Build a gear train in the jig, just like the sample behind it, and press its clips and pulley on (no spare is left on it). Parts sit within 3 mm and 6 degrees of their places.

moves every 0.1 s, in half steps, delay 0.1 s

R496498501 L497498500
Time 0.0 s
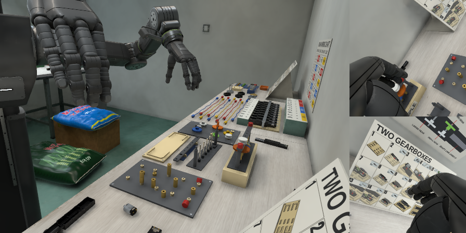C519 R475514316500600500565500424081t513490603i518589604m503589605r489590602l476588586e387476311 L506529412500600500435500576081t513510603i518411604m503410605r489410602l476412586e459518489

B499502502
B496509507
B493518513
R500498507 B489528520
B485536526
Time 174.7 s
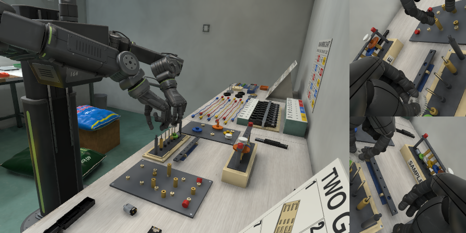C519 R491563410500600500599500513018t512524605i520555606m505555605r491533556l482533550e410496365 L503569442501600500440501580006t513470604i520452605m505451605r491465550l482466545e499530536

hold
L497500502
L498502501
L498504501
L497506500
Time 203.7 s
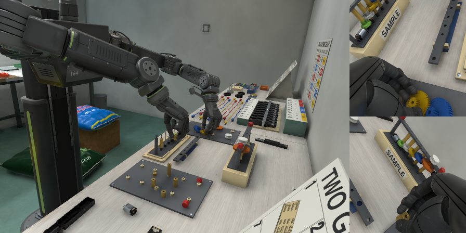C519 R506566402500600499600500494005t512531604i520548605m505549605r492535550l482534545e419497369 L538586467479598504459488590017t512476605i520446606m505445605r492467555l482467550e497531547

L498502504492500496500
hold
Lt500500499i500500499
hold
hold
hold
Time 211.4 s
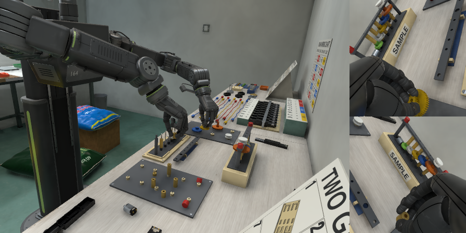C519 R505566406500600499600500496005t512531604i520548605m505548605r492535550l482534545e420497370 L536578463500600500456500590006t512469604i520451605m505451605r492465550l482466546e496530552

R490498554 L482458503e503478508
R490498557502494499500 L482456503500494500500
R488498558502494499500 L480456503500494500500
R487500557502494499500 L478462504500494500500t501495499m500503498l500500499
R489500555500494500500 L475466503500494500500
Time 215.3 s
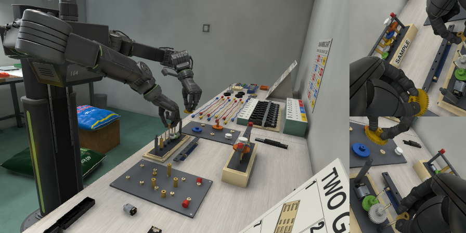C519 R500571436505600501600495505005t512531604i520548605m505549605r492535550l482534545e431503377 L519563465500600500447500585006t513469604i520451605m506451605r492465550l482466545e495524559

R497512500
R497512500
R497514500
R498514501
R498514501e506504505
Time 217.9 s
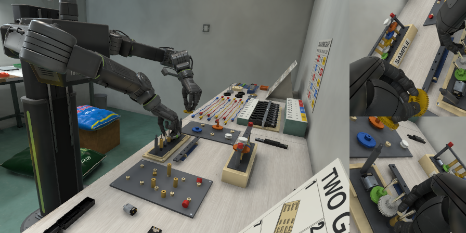C519 R500579436506600501600494505012t513527604i520552605m505552605r492535551l482534546e432507378 L518563465500600500447500585006t513469604i520451605m506451605r492465550l482466545e495524559

Rr500499503l500499502
Rt500499500r500499503l500499502
hold
Rl500500502
Rr500500501
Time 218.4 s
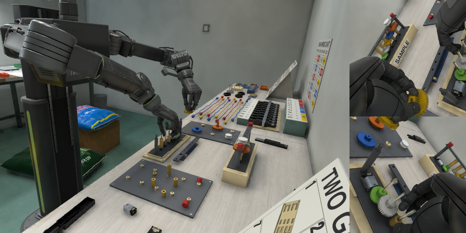C519 R500579436506600501600494505016t512525604i520554605m505554605r492534555l482533550e432507378 L518563465500600500447500585005t513469604i520451605m505451604r492465550l482466545e495524559

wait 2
R498494501
R498490501
R497480500
R496470501
R497458500
R496448498
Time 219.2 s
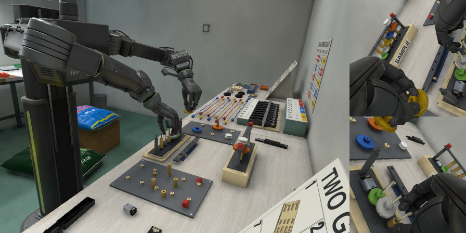C519 R500577436506600501600494505016t512525604i520554605m505554605r492534555l482533550e432506378 L518563465500600500447500585005t513469604i520451605m505451604r492465550l482466545e495524559

R495448489500498500500 L496500498
R488454477500498503500 L494500492
R483464460500496503500 L488500484500498500500
R476474448500496503500 L484500475
R475482436500494503500 L475502466500496500500
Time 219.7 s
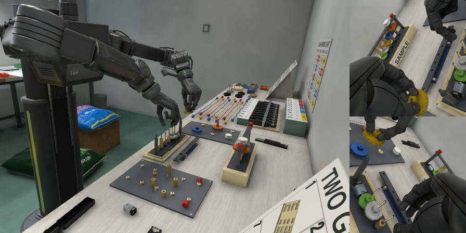C519 R499568434505600500600495506016t512525604i520554605m505554605r492534555l482533550e429500375 L518563464500600500447500585005t513469604i520451605m505451604r492465550l482466545e495524558

R476486433501494504500 L469502458500496500500
R476488433 L467504455500496500500t499494499m500502500
R475488436501496504500 L466504453500496500500
R473488436498494504500 L466504450500494500500e514508448
R473488436498494504500e449482478 L465504449e513506446
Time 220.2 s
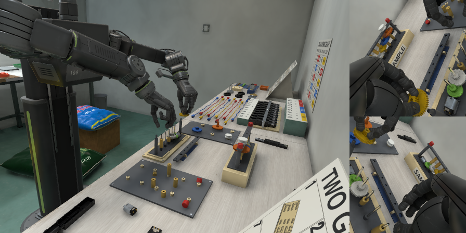C519 R495566421503600501600497509016t512525604i520554605m505554605r492534555l482533550e419497369 L513564456500600500445500583005t512469605i520451605m505451605r492465550l482466545e497526551

R473488436498494504500e449482481 L465504449500494500500
R475486439e453482483 L465504449
R478486447500496503500 L463504450499496498500e509498444
R481488457 L463504450499496498500e509488444
R485492469500498503500 L464508452499496498500e509488444
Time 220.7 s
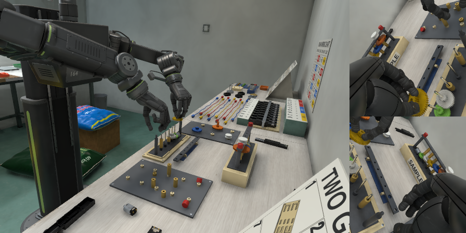C519 R490563409501600500599499513016t512525604i520554605m505554605r492534555l482533550e408494365 L507565447500600501442500581005t512468605i520451605m505451606r492465550l482466545e499527541

R492494479 L468512456500496500500t501494498e506486448
R496496488 L473516463e505488456
L480518473e502490466
L484518482e502496476
L490514490
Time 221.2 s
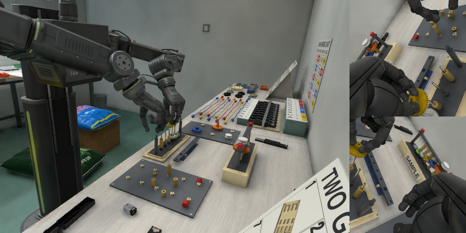C519 R489562404500600500599500513016t512525604i520554605m505554605r492534555l482533550e405493363 L501568438500600501440500580005t512468605i520451605m505450606r492465550l482466545e501525532

L494508495
hold
hold
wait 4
L501500504
hold
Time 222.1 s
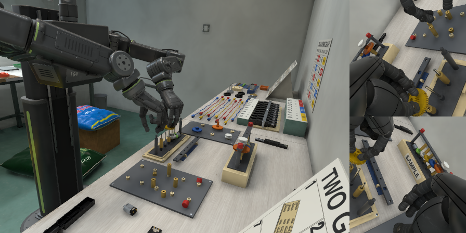C519 R488562404500600500599500513016t512525604i520554605m505554605r492534555l482533550e405494364 L500570436500600500440500580005t512468605i520451605m505450606r492465550l482466545e501525530

hold
hold
Lt502495498m500503498
hold
hold
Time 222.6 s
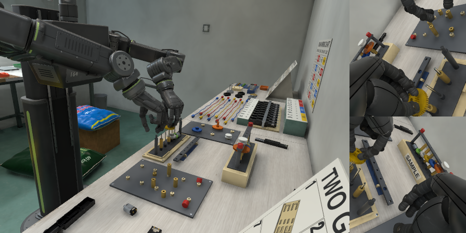C519 R488562404500600500599500513016t512525604i520554605m505554605r492534555l482533550e405494363 L500570437500600500440500580005t512468604i520451605m505451605r492465550l482466545e501525530

L498498501500498497500
L497498500501498494500
L497498500502500493500
L497500500
hold
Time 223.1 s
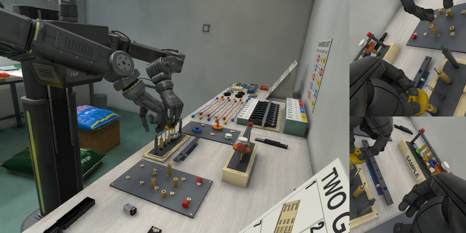C519 R488562404500600500599500513016t512525604i520554605m505554605r492534555l482533550e405494363 L500570437502600501440500580005t513468604i520451605m505451605r492465550l482466545e501525530

L498502501
L500504503
L500506503
L501508502
L500510500
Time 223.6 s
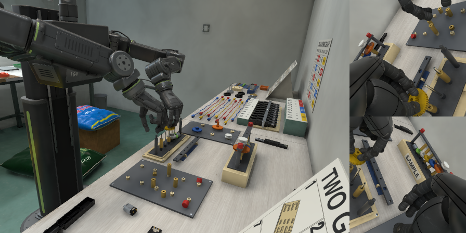C519 R488562404500600500599500513016t512525604i520554605m505554605r492534555l482533550e405494363 L500570437503600502440501580005t513468604i520451605m505451605r492465550l482466545e501525529

L500512500
L498514501
L498516501t499494498i499503499
L498516501
L498516501
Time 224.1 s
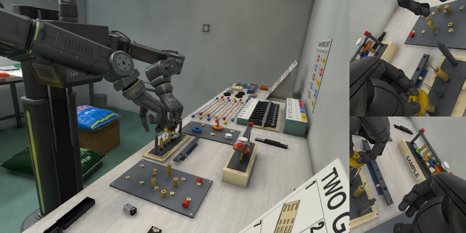C519 R488562404500600500599500513016t512525604i520554605m505554605r492534555l482533550e405494363 L501573436503600502440501580005t513469604i520451605m505451605r492465550l482466545e500526529

L498516501
L498516501
L497516500
L497514500
L499514498
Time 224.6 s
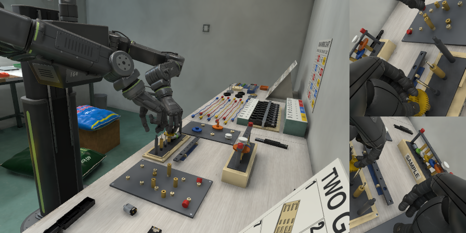C519 R488562404500600500599500513016t512525604i520554605m505554605r492534555l482533550e405494364 L501576436503600502440501580005t512469604i520451605m505451605r492465550l482466545e500528529

L500510500
L500506500
hold
hold
hold
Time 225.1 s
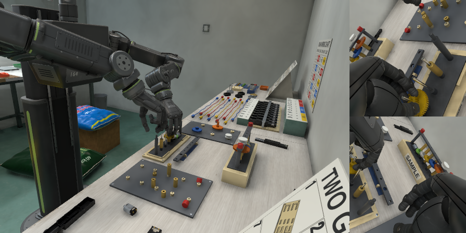C519 R488562404500600500599500513016t512525604i520554605m505554605r492534555l482533550e405494364 L501578436503600502440501580005t512469604i520451605m505451605r492465550l482466545e500529529

L498500501
L498502501t501495499m501501500
Lt500498500i500501500m500501500
Lt500501500i500499500m500499500
Lt500501500i500498500
Lt500502500i500498500m500498500
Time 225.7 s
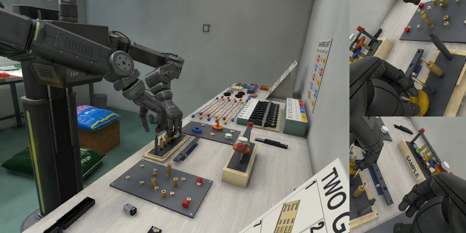C519 R488562404500600500599500513016t512525604i520554605m505554605r492534555l482533550e405494364 L501579436503600502440501580007t512470605i520451605m505450605r492465550l482466545e500530529

Lt500502500i500497500m500497500
Lt500504500i500497500m500496500
Lm500498500r500500501l500500501
Lt501503500m500498500r500501502l500501502
Li500499500r500501504l501502503
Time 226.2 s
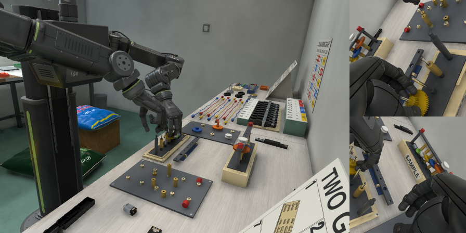C519 R488562404500600500599500513016t512525604i520554605m505554605r492534555l482533550e405494363 L501579436503600502440501580015t511474605i520447605m505447605r492465550l482466545e500530529

Lt501501500r500501504
Lr500500503l500501502
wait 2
R500500500 L497494502l500499502
R500500497 L497490502
R504502492500502500500 L498478504
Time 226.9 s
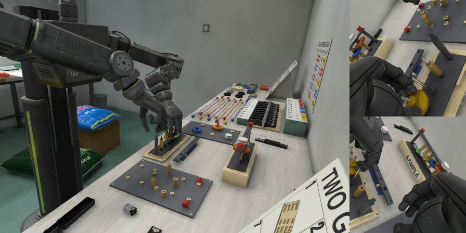C519 R488562404500600500599500513016t512525604i520554605m505554605r492534555l482533550e405494363 L500579436503600502440501580017t512475605i520446605m505446605r492466555l482468549e500530529

R508502487500506500500 L498468504
R512504479500508500500 L498452504
R515504474500510500500 L501444504e507466500
R518504467500512500500 L508442511
R522504462500514500500 L518446521498498501500
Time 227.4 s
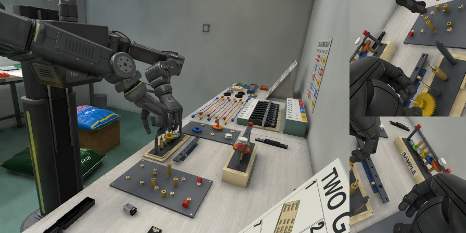C519 R490563401500600500599500510016t512525604i520554605m505554605r492534555l482533550e405494364 L500572437503600502440501580017t512475605i520446605m505446605r492466555l482467550e500527529

R525506459499516498500 L530462537
R528506457499516498500 L542476551500496503500
R528506457499516498500 L552486561500496503500
R528506457500516500500t500499500i500501500m500501500 L557490565500496503500
R526506458500516500500 L560492568
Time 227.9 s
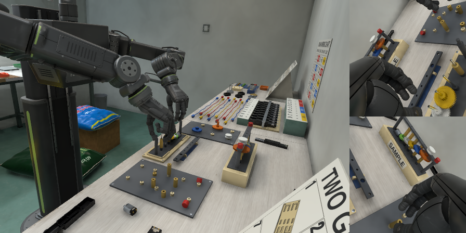C519 R495565393500600500600500500016t512525604i520554605m505554605r492534555l482533550e407495364 L506565443502600501439501579017t512475605i520446605m505446605r492466555l482467550e501522537

R525506457500516500500 L558496569500496503500e490486567
R524510458497516500500 L558498569
R525514459497516500500 L554502567498496501500
R523520463497516500500 L554512567
R524524465499516498500 L550522568498498501500
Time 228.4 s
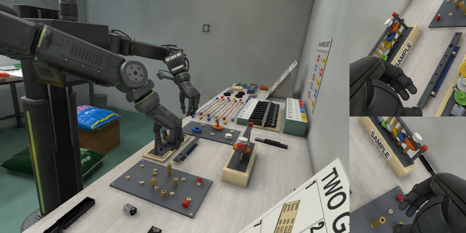C519 R501567385499600500599501490018t512524604i520555605m505555605r492534555l482533550e410496365 L518565456501600501437500578017t512475605i520446605m505446605r492466555l482467550e499520550

R524530468499516498500 L549528566500498500500
R523532471500516500500 L545532564500498500500
R518532474500512500500 L537538554
R513532481500508500500 L529542543500498500500
R508528487 L520542530
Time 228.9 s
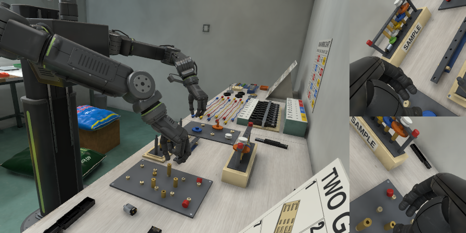C519 R506572379499600500598501480018t512524604i520555605m505555605r492534555l482533550e415500366 L527570468500600500436500577017t512475605i520446605m505446605r492466555l482467550e495521560

R505526489499502498500 L511540522
R501518494 L504530512
R500514497 L502522509
L501512504
hold
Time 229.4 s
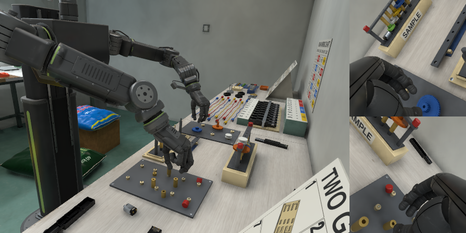C519 R507577377500600500598500478018t512524604i520555605m505555605r492534555l482533550e416503367 L530577472500600500436500576017t512475605i520446605m505446605r492466555l482467550e494523562

L498502501
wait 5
L497498500
hold
hold
R497502500 L499502498
R497506500 L499506498
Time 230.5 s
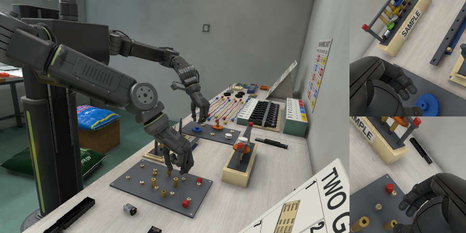C519 R507578377500600500598500478018t512524604i520555605m505555605r492534555l482533550e417503367 L530578472500600500436500576017t512475605i520446605m505446605r492466555l482467550e494524562

R497514500 L500512500
R497520500 L498516501
R497524500 L498520501
R497526500500502500500 L497520500
R497526500 L499520498
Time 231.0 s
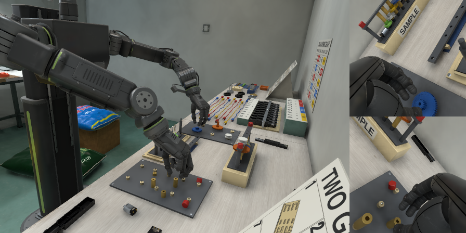C519 R507581376500600500598500478018t512524604i520555605m505555605r492534555l482533550e417504367 L530581472500600500436500576017t512475605i520446605m505446605r492466555l482467550e493525562

R497526500 L499520498
R497522500 L500518500e502502493
R498516501 L498514501
R498508501
hold
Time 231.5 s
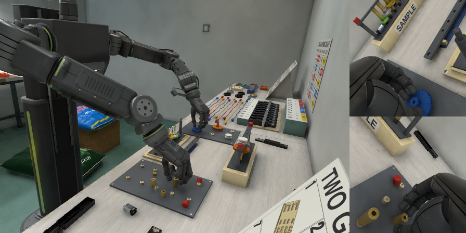C519 R507585376500600500597500477018t512524604i520555605m505555605r492534555l482533550e418507368 L530585472500600500436500576017t512475605i520446605m505446605r492466555l482467550e494526561

L498500501
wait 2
R497500500 L498500501
L497502500
hold
L497502500
hold
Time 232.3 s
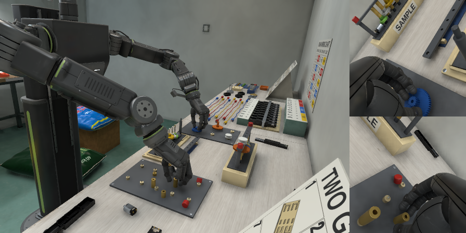C519 R507586376500600500597500477018t512524604i520555605m505555605r492534555l482533550e418508368 L530585472500600500436500576017t512475605i520446605m505446605r492466555l482467550e494526561

Rt500503500i500497500m500497500 Lt500497500i500501501m500502501
Rt500505500i500495500m500495500 Lt500494500i500504501m500504501
Ri500495500m500495500 Lm500505500
Rt500504500i500495500m500494500 Lt500494500i500507500m500506500
Rt500504500i500495500m500494500 Lt500498499i500507499m500506499
Rt500504500i500495500m500494500 Lt500499499i500508499m500505499
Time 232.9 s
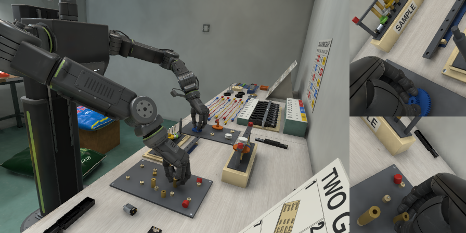C519 R507586376500600500597500477008t512529604i520550605m505549606r492534555l482533550e418508368 L530585472500600500436500576009t512471605i520450606m505451606r492466555l482467550e494526561

Rt500499500i500494500m500500499 Lt501495499i499503499m500501499
Rt501505498i499498499m500497498l500500499 Lt501490498i499502499m500502499r500500499l500500498
Rt501508497i499498498r500500498l500500498 Lr500500497
Rt501507498i499500499 Ll501500498
Ri500498499m500496499r500500497l500500498 Li499504499l501500498
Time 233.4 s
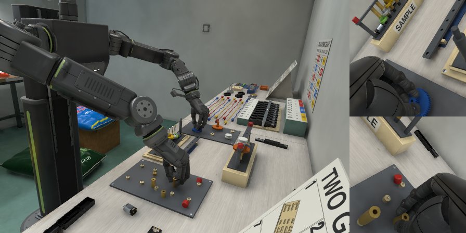C519 R507586376500600500597500477005t513529604i520546606m505547606r492534555l482533549e418508368 L530585472500600500436500576005t512470605i520453606m505452606r492466554l482467549e494526561

Rt500505499i499497499l500500498 Lm500504498r500500498
Rr500500498
Lr499499498l500500498
hold
hold
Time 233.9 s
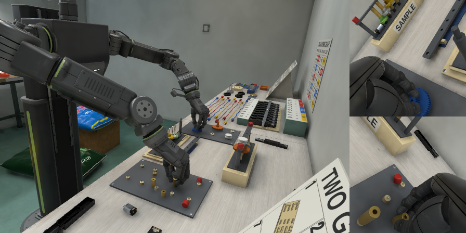C519 R507586376500600500597500477005t513529605i520547605m505546606r492534552l482533547e418508368 L530585472500600500436500576005t512470605i520453606m505452605r492466551l483467547e494526561

R497496500 L498500501
R497494500 L498498501
R497488500 L498496501
R498484501 L498492501
R498480501e501484502 L498488501
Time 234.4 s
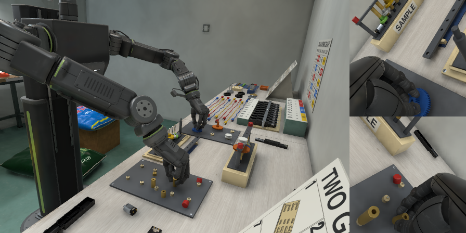C519 R507585376500600500597500477005t513529605i520547605m505546606r492534551l482533547e418507368 L530585472500600500436500576005t512470605i520453606m505452605r491465550l482467545e494526561

R497478500 L498484501
R497478500 L498482501
R496478501t499506498r500501499l500501499 L496482501
R498480501 L497484500
R498480501 L497486500
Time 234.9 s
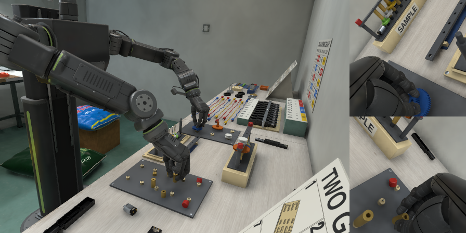C519 R507582376500600500597500477005t513529605i520547605m505546606r492534551l482533546e417504367 L530583472500600500436500576005t512470605i520453606m505452605r491465550l482467545e494525562

R500484503 L498488501
R497488502
R497492502
L497496500
R498496501
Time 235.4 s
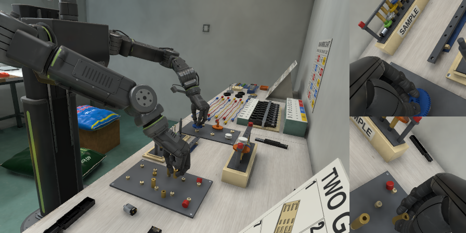C519 R507579376500600500597500477005t513530604i520547605m505547606r492535551l482534546e417503367 L530581472500600500436500576005t512470605i520453606m505452605r491465550l482467545e494524562

L497498500
hold
Ri500497499
Rt499507498
R497496502 L497498500
R496492505500498500500m500496498 L497496500
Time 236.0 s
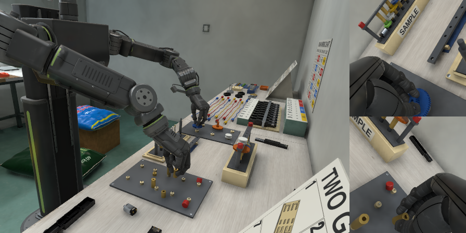C519 R507579376500600500597500477005t513530604i520547605m505547606r492535551l482534546e417503367 L530581472500600500436500576005t512470605i520453606m505452605r491465550l482467545e494524562

R495486511500496500500 L497490500
R495478516r500500499 L496486498500502500500
R494470522500494500500 L496478498
R492462526500492500500t500507498 L495474496502504499500
R489454533500490500500 L493470498
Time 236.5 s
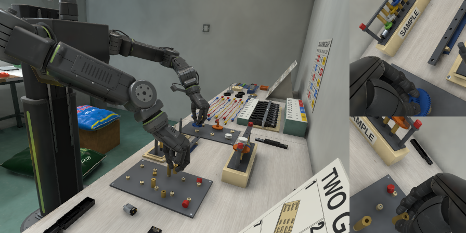C519 R506576378500600500598500479004t512530604i521547605m505547606r492535550l482534546e416501367 L529579472500600500436500577005t512470605i520453606m505452605r491465550l482467545e494524562

R487446539500488500500 L493468498502504499500
R486448548500488500500 L492464499500504500500
R486452555500488500500 L493462498
R485468563500488500500 L492460496500504500500
R487478569498488501500 L492462493500504500500
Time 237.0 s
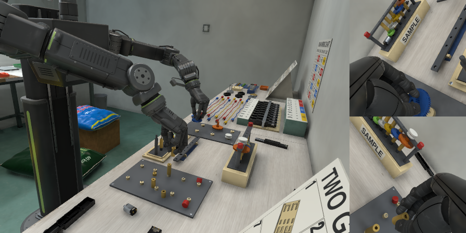C519 R504567385500600500599500486004t512530604i521547605m505547606r492535550l482534546e414497366 L528573471500600501438500578005t512470605i520453606m505452605r491465550l482467545e494521562

R486490575498490501500 L490466490500504500500
R487492577498490501500e521486515 L486468488500504500500
R486496579498490501500 L484474485500504500500i499504498m500503499l500499500e507488490
R486496579498490501500 L480478483500506500500
R488498581500490503500 L477484479500506500500
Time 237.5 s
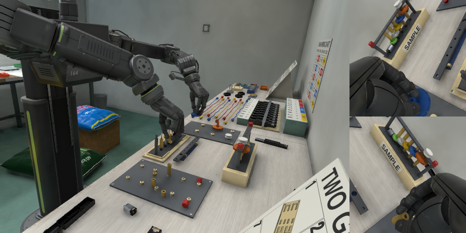C519 R502564399500600498600500493004t512530604i521547605m505547606r492535550l482534546e416494368 L527567469500600501440500580005t512470605i520453606m505452605r491465550l482467545e495519561

R488498578500490503500 L473486477500506500500
R489498580498490501500 L472490476500506500500
R489498580498490501500t501507498l500500499 L471490477500506500500
R488500581498490501500 L469492475500506500500
R487502577498490501500 L469492475500506500500
